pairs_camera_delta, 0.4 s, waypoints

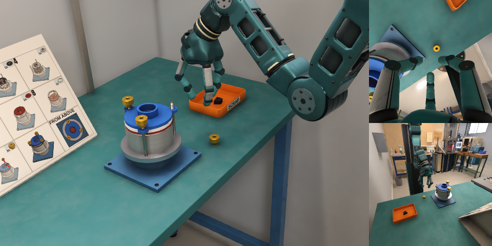R 46 -67 1077, 6 86 51, 95 11 -29, 39, tips 0 -28 152, 24 14 152, -24 14 152. Base. Camera 1494, -6 -86 -51

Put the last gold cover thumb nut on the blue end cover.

position x=+33 y=+77 z=+47 rotation rx=+0.1 ry=+3.9 rz=+2.2 grip=+1 thumb thumb_x=+0 thumb_y=+0 thumb_z=+0 index index_x=+0 index_y=+0 index_z=-1 middle middle_x=+0 middle_y=+0 middle_z=+0 | base forward=+0 left=+0 turn_left=+0.0
